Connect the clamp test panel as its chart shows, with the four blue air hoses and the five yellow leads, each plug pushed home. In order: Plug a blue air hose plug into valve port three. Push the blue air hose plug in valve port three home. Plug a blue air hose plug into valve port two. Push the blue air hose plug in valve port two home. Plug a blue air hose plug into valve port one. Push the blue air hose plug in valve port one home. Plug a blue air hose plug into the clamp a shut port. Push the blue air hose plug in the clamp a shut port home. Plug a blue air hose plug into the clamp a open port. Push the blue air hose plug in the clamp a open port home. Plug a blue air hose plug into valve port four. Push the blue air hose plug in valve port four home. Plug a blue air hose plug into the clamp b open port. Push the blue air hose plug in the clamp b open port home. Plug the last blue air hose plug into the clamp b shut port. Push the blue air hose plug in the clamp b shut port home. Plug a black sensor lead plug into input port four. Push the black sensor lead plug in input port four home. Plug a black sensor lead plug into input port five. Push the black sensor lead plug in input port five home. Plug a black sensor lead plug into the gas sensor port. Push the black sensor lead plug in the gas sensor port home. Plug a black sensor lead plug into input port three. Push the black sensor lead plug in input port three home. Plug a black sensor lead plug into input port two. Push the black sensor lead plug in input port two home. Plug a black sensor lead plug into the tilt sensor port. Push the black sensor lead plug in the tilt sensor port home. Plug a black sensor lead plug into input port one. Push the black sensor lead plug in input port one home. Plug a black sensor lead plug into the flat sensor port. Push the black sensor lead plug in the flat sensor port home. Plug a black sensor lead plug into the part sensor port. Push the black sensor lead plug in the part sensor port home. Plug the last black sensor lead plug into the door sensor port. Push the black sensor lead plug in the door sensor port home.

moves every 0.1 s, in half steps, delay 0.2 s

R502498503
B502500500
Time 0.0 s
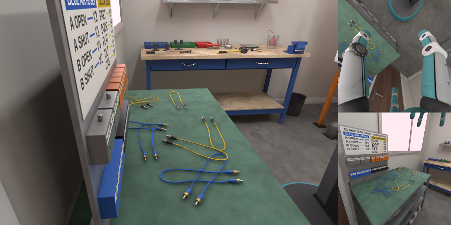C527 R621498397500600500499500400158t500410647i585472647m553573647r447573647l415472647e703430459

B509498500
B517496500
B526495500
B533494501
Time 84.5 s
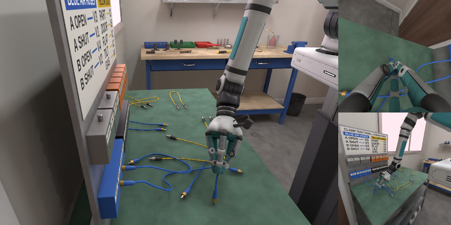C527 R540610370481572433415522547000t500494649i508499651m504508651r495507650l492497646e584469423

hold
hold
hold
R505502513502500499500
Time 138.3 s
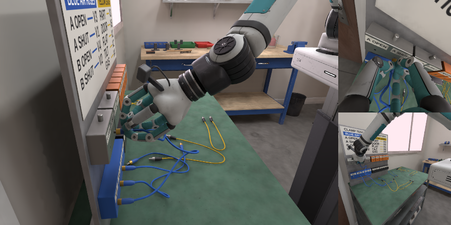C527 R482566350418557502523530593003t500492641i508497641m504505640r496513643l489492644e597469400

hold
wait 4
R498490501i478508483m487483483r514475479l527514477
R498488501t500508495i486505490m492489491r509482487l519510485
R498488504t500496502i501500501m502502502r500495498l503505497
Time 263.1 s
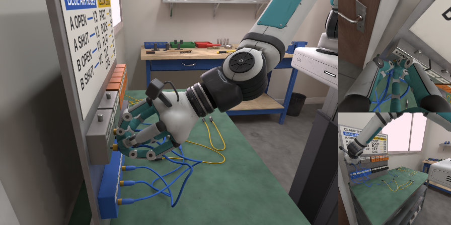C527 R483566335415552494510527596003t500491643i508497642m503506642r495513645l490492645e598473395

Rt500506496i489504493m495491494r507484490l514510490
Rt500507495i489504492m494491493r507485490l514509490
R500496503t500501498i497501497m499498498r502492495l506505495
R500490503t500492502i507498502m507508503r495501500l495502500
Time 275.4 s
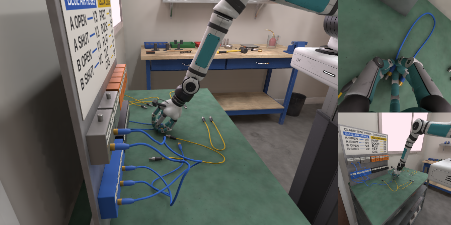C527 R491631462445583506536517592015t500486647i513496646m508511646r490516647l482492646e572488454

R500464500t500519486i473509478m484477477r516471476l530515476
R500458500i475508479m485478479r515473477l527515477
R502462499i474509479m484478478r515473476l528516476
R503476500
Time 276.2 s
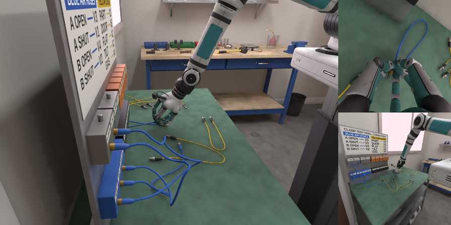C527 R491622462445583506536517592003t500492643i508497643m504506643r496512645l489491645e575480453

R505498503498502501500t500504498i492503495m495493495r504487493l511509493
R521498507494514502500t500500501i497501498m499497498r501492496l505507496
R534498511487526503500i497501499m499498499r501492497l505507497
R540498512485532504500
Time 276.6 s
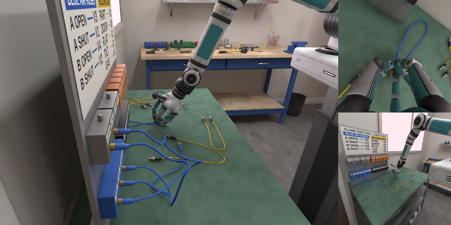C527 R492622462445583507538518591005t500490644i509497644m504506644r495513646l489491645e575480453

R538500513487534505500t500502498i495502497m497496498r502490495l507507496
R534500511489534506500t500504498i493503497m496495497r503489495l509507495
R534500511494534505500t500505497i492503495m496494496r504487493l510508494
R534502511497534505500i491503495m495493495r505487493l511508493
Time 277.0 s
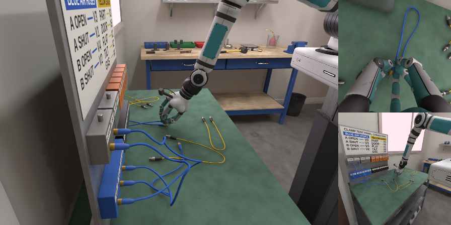C527 R500622465444582512557528577007t500489645i510496645m505507644r495514646l487492646e576478454

R534502511501536504500
R533502510504536502500t500502499i496502498m498497498r502490496l506507496
R533502510506536501500
R530500509506536501500
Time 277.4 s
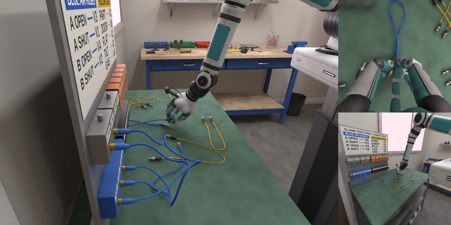C527 R506623467445581523572532561006t500490645i510496645m504507644r495514646l488492646e576477451

R527500509507536499500t500503498i494502496m497495497r503489494l508507495
R526500507507536499500t500504498i493503496r504488494l509507495
R527502509506536498500i491503495m496493496r504487493l510508494
R529500508505536496500t500505497i490503494m495493495r505486492l511508493
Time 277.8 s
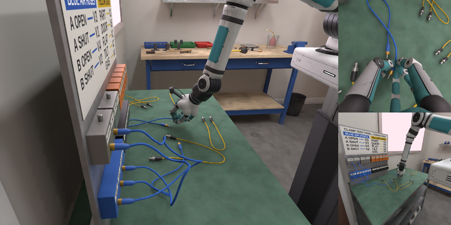C527 R513623470455579542588530538006t500490645i510496645m504507644r495514647l488492646e576477445

R528500506505536496500t500506496i489504493m494492494r506485491l513509492
R527502505505536496500i490504494r506485492
R528504506502536496500t500507496i489504493m494491493r506484491
R525504503499536496500t500502499i495502497m498496498r502490495l507507496
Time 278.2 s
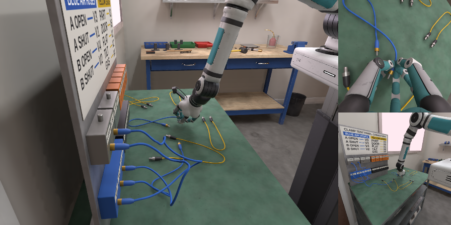C527 R519624471470578555595527514005t500490644i510496645m504506644r495514647l488492646e575479440

R526504500498536494500i496502497m499497498l506506496
R526506497497536492500r502490495
R523510494495536494500i494502497m497496497r503489495l508507495
R516512485493536495500t500504498i492503496m497495497r504488494l509507494
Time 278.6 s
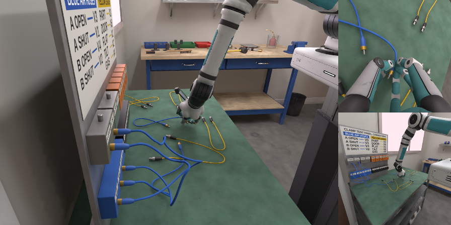C527 R525625471488579560597523488006t500490645i510496645m504506644r495514647l488492646e574482438

R510514477491534495500t500505497i491503495m496494496r504487493l511508493
R503516475492522496500i490504494m495493495r505486492l512508493
R499516476494510499500t500505497r506486492l512508493
R500510484t500498499i497501497m500499498r501492495l505505496
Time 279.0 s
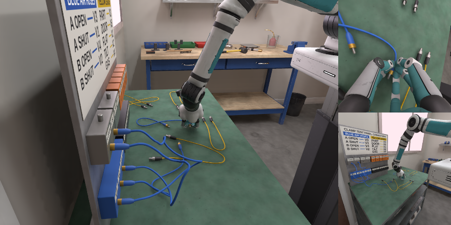C527 R528628467507582556591518463005t500490645i510496645m504506644r495514647l488492646e573486437

R501502494500502500500t500486502i511497501m509512502r493504499l491501500
R501498502t500478502i520494502m515520503r487512500l482498500
Rt500480502i520494502m515520503r486513500l481498500
Rm510513502r488512501l483497501
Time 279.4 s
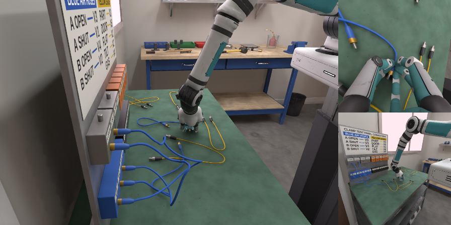C527 R528630464509583555590517460015t500483645i514495645m507510644r493516646l485492646e572489436

Rr492507501l490498501
Rr493506501l491499501
Rr493506502l491499502
R500494500
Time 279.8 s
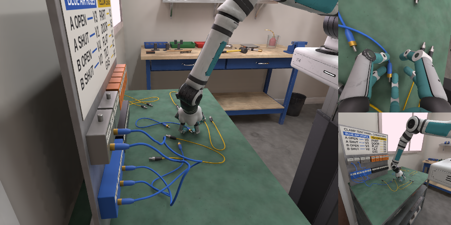C527 R528630464509583555590517460047t500467646i531490647m519526647r483524645l472490645e572489436

R500488500r493506503l491499503
R503480500l493499503
R503474500l498499501
R501462492r502498500l504500500
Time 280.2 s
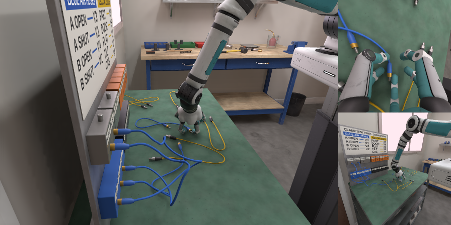C527 R528628464509583555590517460052t500467646i532490647m519526647r478529647l465490647e572488436

R499454486500498500500r504497499
R501468492498484497500l505501499
R502486503496470495500
R506496511495466497500r501499500
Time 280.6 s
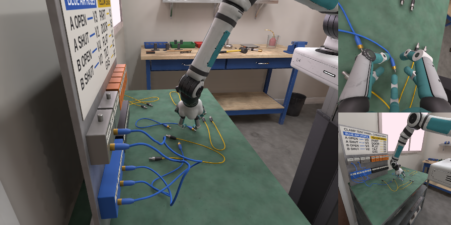C527 R528620462507583555591517462051t500467646i532490647m519526647r479528647l467489647e575482435

R507498512493464495500
R504496512493464495500
R503496510493464495500
R505496509493464495500
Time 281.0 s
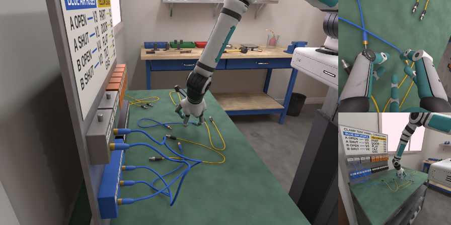C527 R528620463496585552598512487050t500467646i532490647m519526647r480527647l468490647e577477436

R505498509493464495500
R503496510492466496500
R503496510492466496500
R504496512489466496500
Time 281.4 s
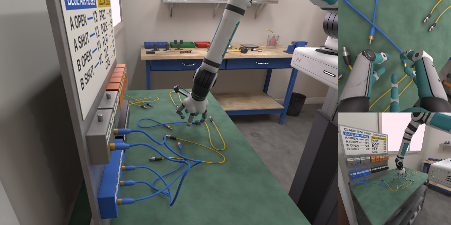C527 R528620465487588546599508513050t500467646i532490647m519526647r480527647l468490647e579472439

R503496510489464496500
R504496512489464496500
R505496509488466494500
R503496510488466494500
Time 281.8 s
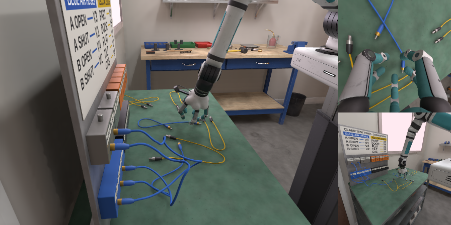C527 R528619466479591535592507539050t500467646i532490647m519526647r480527647l468490647e581468445

R503496510489466496500
R505496509490466497500
R505498509489466499500
R506498511489464499500
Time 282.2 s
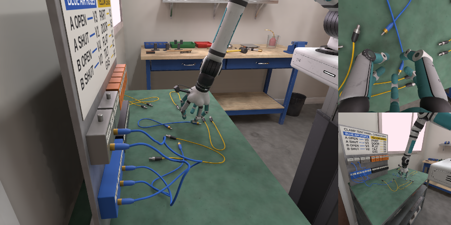C527 R528619468475595521579507561050t500467646i532490647m519526647r480527647l468490647e583466451

R504498512490464500500
R503498510491466502500
R503498508491466505500
R505498509492464506500
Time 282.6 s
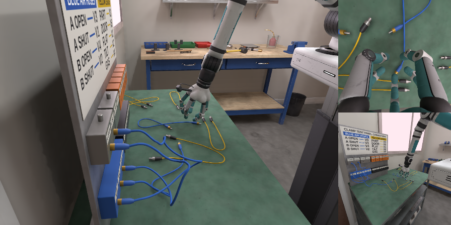C527 R529618469472596508563511577050t500467646i532490647m519526647r480527647l468490647e585464458

R505498509492464509500
R505496509493466511500
R505496509493468511500
R504498505495480507500
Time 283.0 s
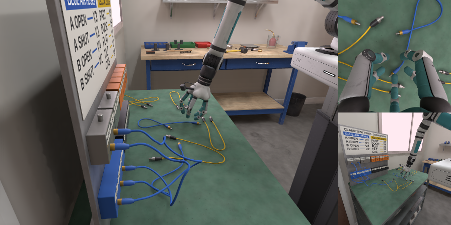C527 R529618471467594493536520591050t500467646i532490647m519526647r480527647l468490647e586465464

hold
hold
hold
hold
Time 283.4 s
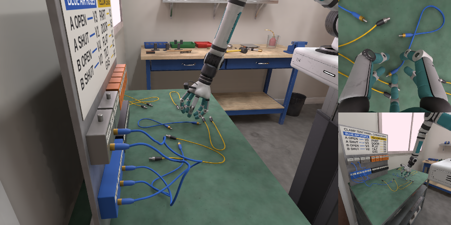C527 R529618472465593486524523594050t500467646i532490647m519526647r480527647l468490647e587465469

hold
R500500500
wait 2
R503498500
hold
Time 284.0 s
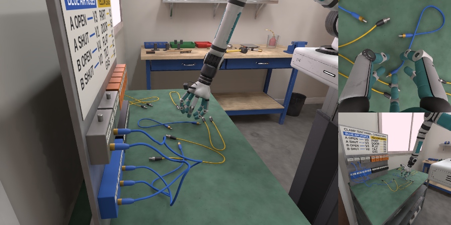C527 R529618471465593486525523594050t500467646i532490647m519526647r480527647l468490647e587465468

R504498502500492503500
R504498505496478508500
R503498508493468511500
R502498509491466512500
R502498509493466513500
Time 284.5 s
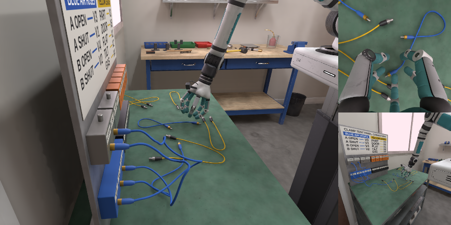C527 R529618472463591481513526596050t500467646i532490647m519526647r480527647l468490647e587466470

R503498510494466512500
R505496509493466511500
R503496508493466511500
R503498508494466512500
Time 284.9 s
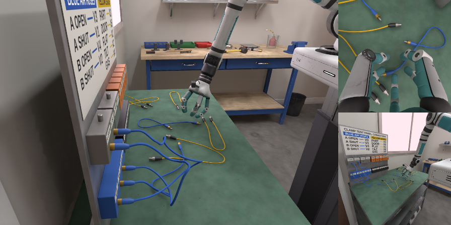C527 R529618473462586467486530594050t500467646i532490647m519526647r480527647l468490647e588469477

R502498509494466512500
R502498509494466512500
R502498509496466511500
R503496508496466511500
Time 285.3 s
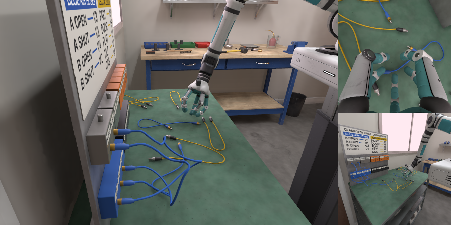C527 R529617475466581453460532586050t500467646i532490647m519526647r480527647l468490647e588473483

R503498508497466512500
R502498509499464511500
R501498507497464510500
R501496507499466511500
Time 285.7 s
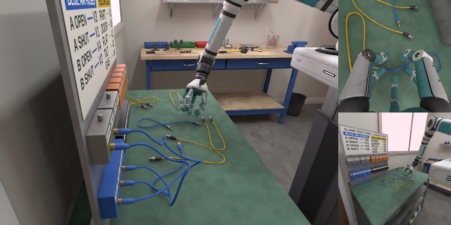C527 R530617476472577443436529571050t500467646i532490647m519526647r480527647l468490647e587477487

R502498506499466511500
R501496507499464511500
R502496509499464508500
R501496507501474507500
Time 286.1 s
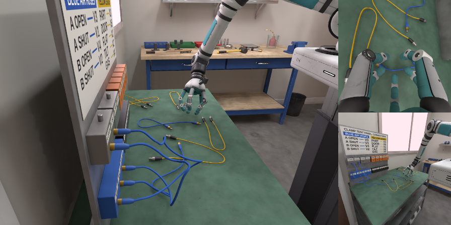C527 R530617478483575436417524551050t500467646i532490647m519526647r480527647l468490647e586482489

R501498502501488504500
hold
hold
hold
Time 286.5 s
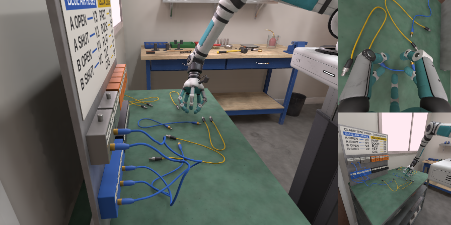C527 R530616479490574434409520537050t500467646i532490647m519526647r480527647l468490647e585485490

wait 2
R502498499
R502498496 B500499500
R502498493 B500497500
R503498490 B501495500
R504498489 B501494500
R503498488 B501494500
